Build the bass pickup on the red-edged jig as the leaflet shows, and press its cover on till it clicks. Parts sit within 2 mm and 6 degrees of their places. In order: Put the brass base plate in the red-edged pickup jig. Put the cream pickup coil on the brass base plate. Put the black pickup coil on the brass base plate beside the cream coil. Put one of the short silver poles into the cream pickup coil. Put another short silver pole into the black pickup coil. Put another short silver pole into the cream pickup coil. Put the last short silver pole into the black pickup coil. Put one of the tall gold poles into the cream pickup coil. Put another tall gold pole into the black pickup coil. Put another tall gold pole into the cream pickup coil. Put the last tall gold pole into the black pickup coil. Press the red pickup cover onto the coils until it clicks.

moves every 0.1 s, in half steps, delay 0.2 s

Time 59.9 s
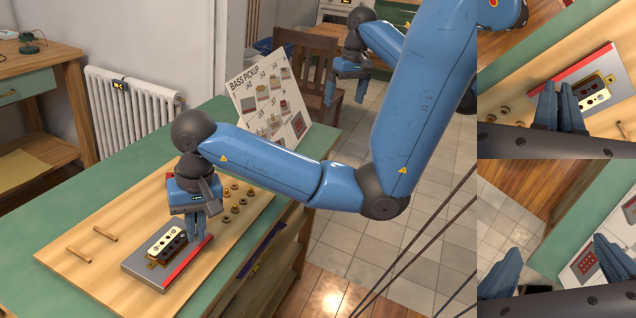C533 R583609491500600500405500469094e634575435 L486633372500600500403500476008e563592362

L479500495500536500500
L480500495499536502500
L479500493499536502500
L479500493500536500500
L479500493500536500500
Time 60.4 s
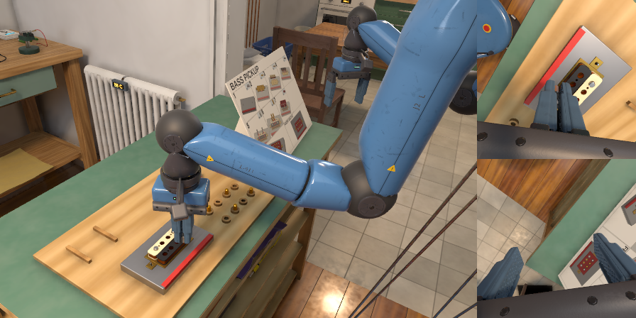C533 R583609491500600500405500469094e634575435 L479633371500600500401500514008e557591363

L479502493500534500500
L481504493500534500500
L481508493500530500500
L483510494500522500500
L487512495500512500500
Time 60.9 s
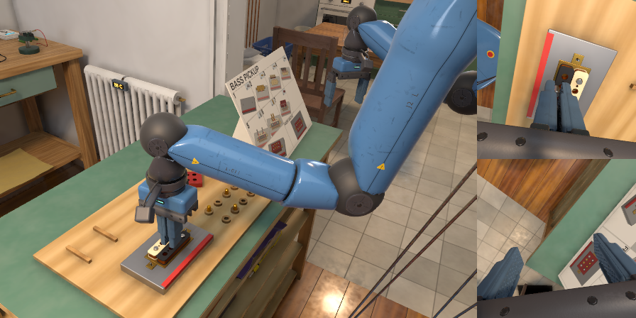C533 R583609491500600500405500469094e634575435 L474633369500600500410500543008e553591363

L489512496
L495508496
L498502499499500502500
L502500501
hold
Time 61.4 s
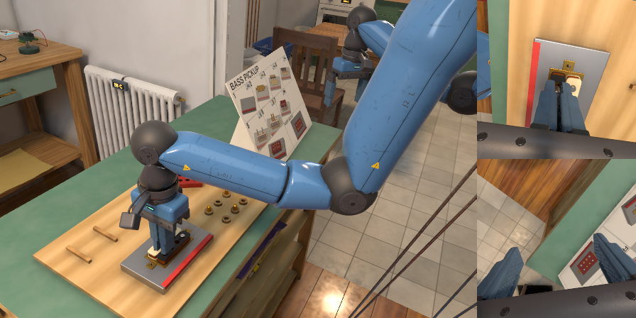C533 R583609491500600500405500469094e634575435 L471636368500600500413500550008e550590363

hold
hold
L498502499
L496506499
L496508499
L500508500
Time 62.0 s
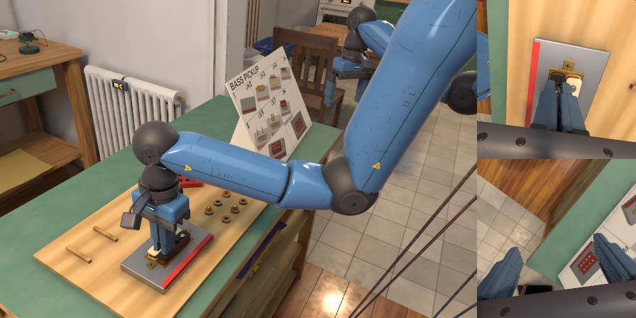C533 R583609491500600500405500469094e634575435 L471637368500600500413500550008e550590363

L500510500
L500510500
L500510500
L502512501
L500510500
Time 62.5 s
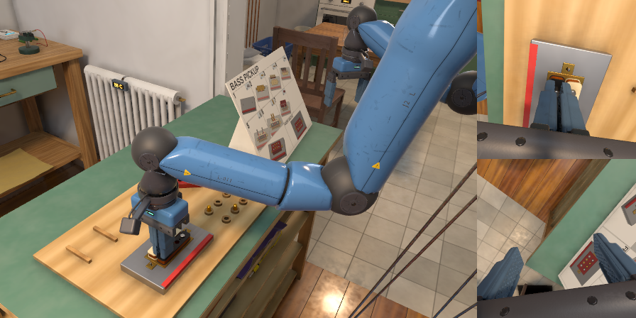C533 R583609491500600500405500469094e634575435 L471640368500600500413500550008e550590363

L500504500
hold
hold
L500500500501500498514
L500500500500500500506
hold
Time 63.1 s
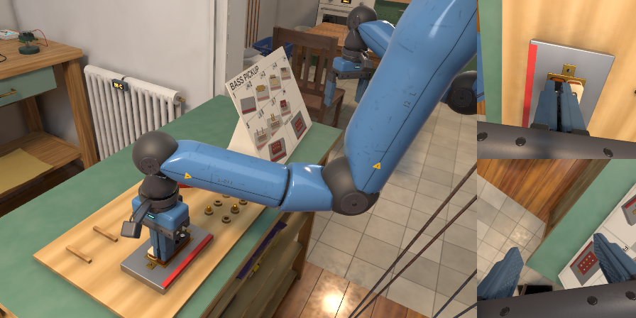C533 R583609491500600500405500469094e634575435 L471641368500600500413500550008e551590363

hold
hold
hold
L500496500
L502482501
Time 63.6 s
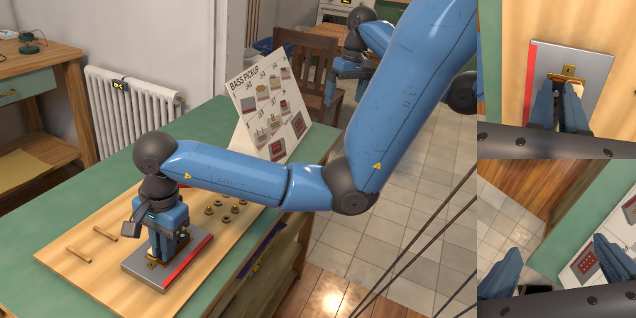C533 R583609491500600500405500469094e634575435 L471641368500600500413500550014e551590363

L508468507
L527468537
L546478569501500498505
L559490586
L564496590500500500500
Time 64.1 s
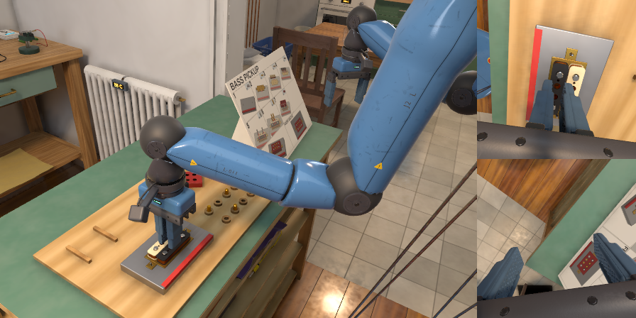C533 R583609491500600500405500469094e634575435 L477635376500600500413500550014e554591364

L566500589
L565500586
L561498585
L561496585
L563498588
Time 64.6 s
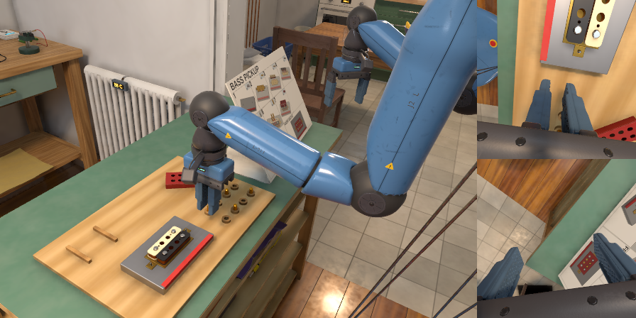C533 R583609491500600500405500469094e634575435 L492634398500600499413500550019e562592364

L563502588
L563504586
L559506578
L550516564
L535526546
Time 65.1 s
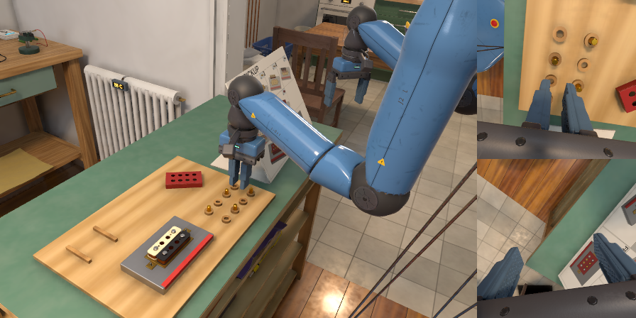C533 R583609491500600500405500469094e634575435 L509634421499600499414500550019e564592365

L519530526
L507526509
L502514501
hold
hold
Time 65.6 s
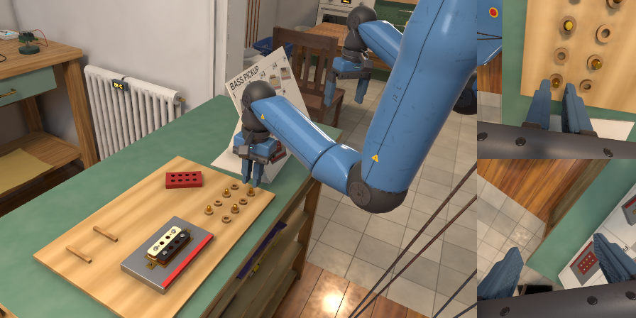C533 R583609491500600500405500469094e634575435 L516641430500600499413500550019e564592367

L501512503
L503522503
L501524503
L500520500
L500510500
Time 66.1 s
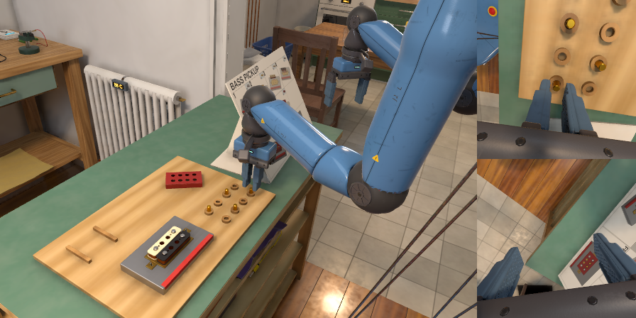C533 R583609491500600500405500469094e634575435 L516644430500600500413500550019e564592366

hold
hold
L500500500500500500481
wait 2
L500498500
hold
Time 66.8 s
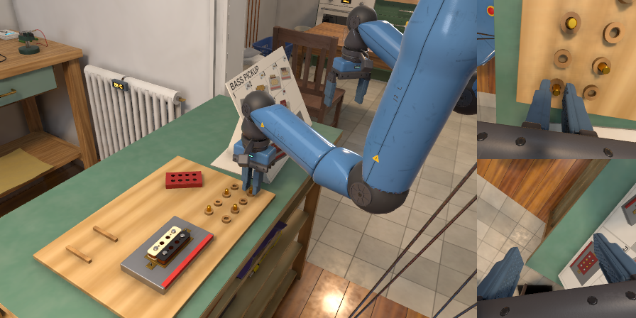C533 R583609491500600500405500469094e634575435 L516646430500600500413500550018e564592366

hold
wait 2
L500482500
L497462497
L486442486
L470432470
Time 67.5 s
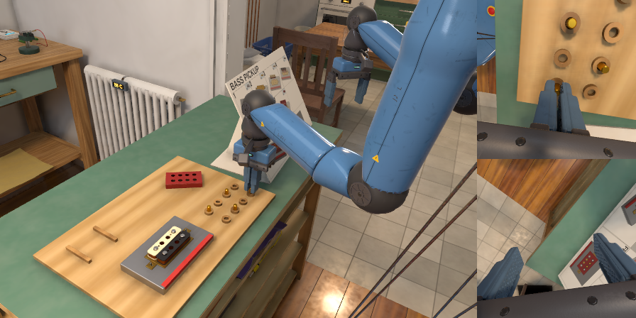C533 R583609491500600500405500469094e634575435 L516644430500600500413500550008e564592366

L450450449
L434478428
L427494417
L424500416
L424504414
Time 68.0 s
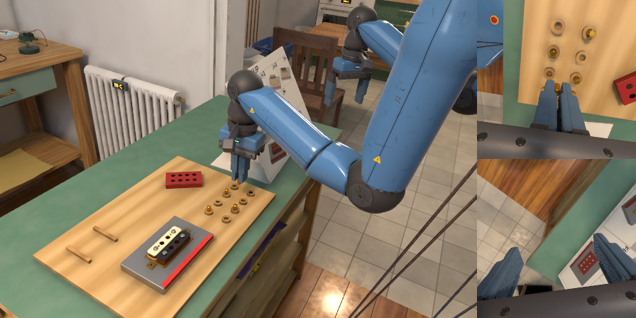C533 R584609491500600500405500469094e634575435 L506632419500600500413500550008e563592366

L427508411
L429506413
L431502419
L435502426
L443504433
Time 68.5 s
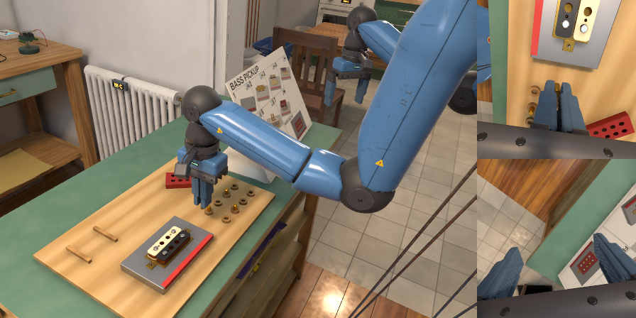C533 R583609491500600500405500469094e634575435 L486633396501600500413500550008e558591366

L458508449
L472512465
L483514481
L493514491
hold
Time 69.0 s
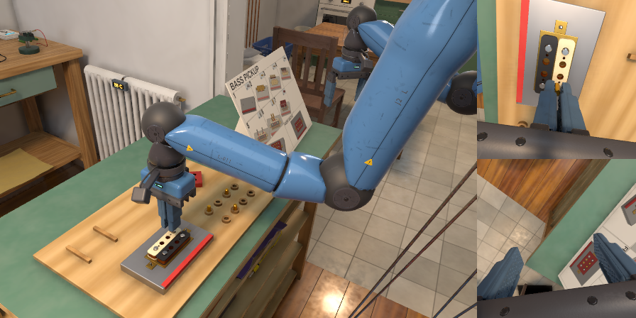C533 R583609491500600500405500469094e634575435 L472634380500600500413500550008e549590365

L500502500
hold
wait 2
L499498502
L499498504
L499502502
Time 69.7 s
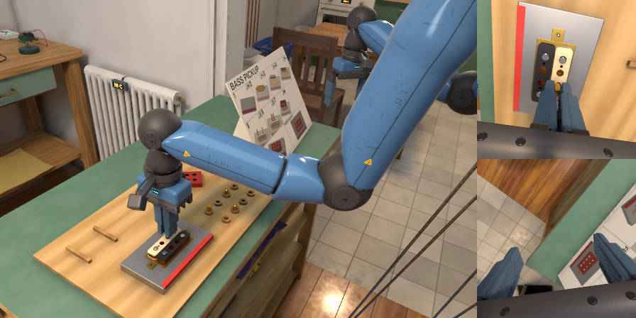C533 R583609491500600500405500469094e634575435 L471636379500600500413500550008e549590365

L500508500
L500510500
L500510500
L500510500
L500510500
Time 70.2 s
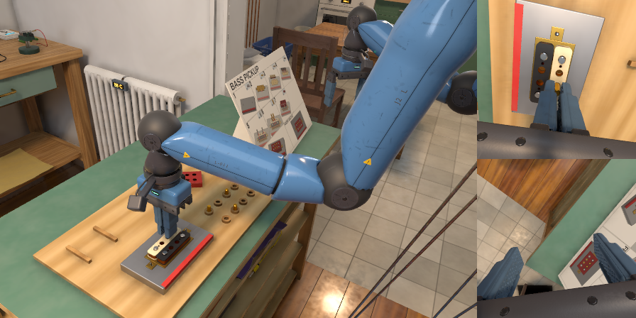C533 R583609491500600500405500469094e634575435 L471638380500600500413500550008e549590365

L500510500
L501508498
hold
hold
L500500500500502500515
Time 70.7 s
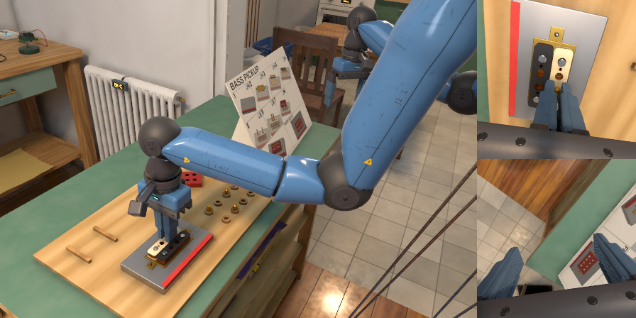C533 R583609491500600500405500469094e634575435 L471641380500600500413500550008e549590365

L500500500500502500505
hold
hold
hold
hold
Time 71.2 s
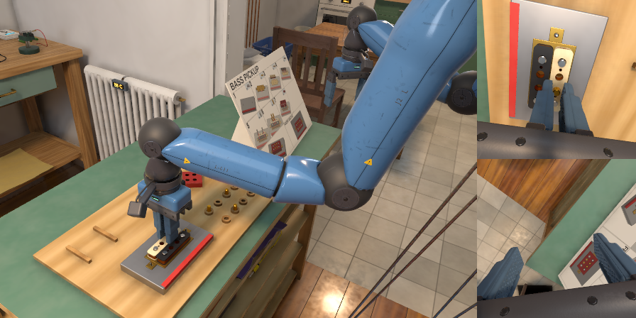C533 R583609491500600500405500469094e634575435 L471641379500600500414500551021e549590365

hold
L502488501
L502474501
L513470517
L528474546500498500506
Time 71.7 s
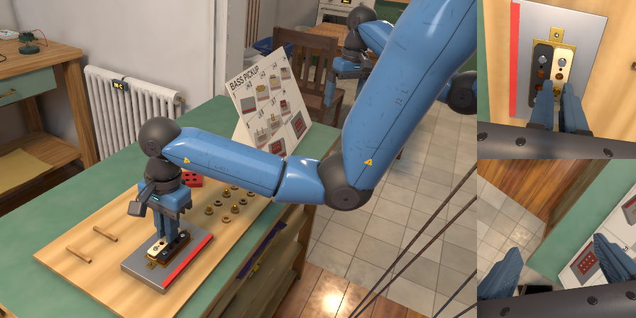C533 R583609491500600500405500469094e634575435 L471639380500600500414500551013e549590365

L542480568
L548486580
L551494584
L554502582
L556504583
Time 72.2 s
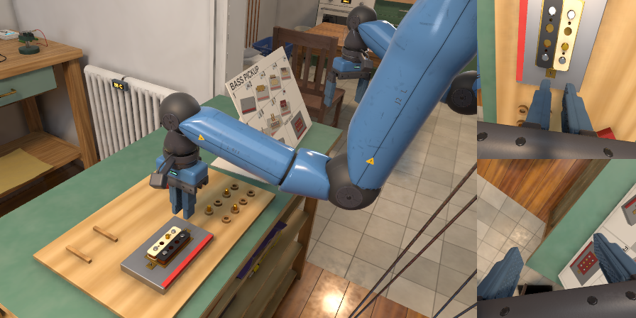C533 R583609491500600500405500469094e634575435 L481633395500600499413500550019e554591367

L557502586
L553502584
L546506582
L537514570
L528524552
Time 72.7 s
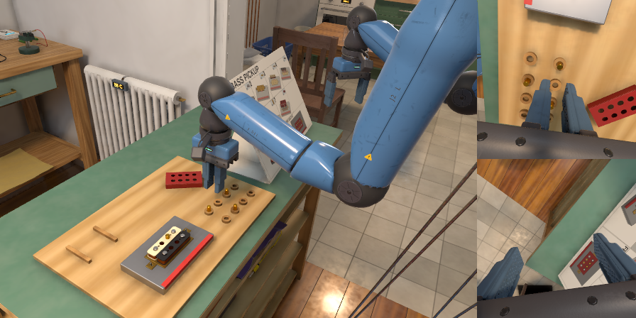C533 R583609491500600500405500469094e634575435 L496634418500600499413500550019e557591371

L519528530
L509524512
L503516503
hold
hold
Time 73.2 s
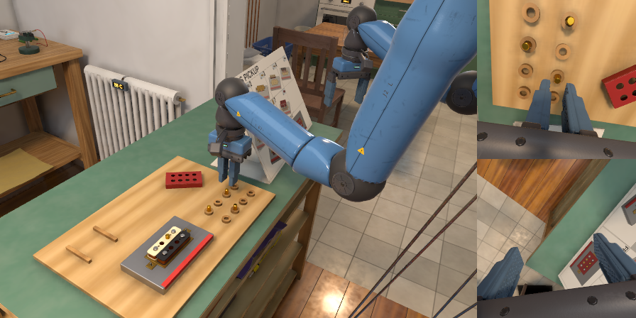C533 R583609491500600500405500469094e634575435 L501640428500600499413500550019e557591372

L499502497
L498512495
L496522492
L498524495
L501520498
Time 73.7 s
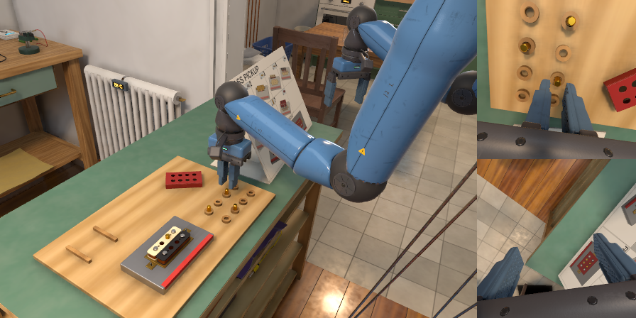C533 R583609491500600500405500469094e634575435 L501642428500600500413500550019e557591372

L500510500
hold
hold
L500498500500500500481
hold
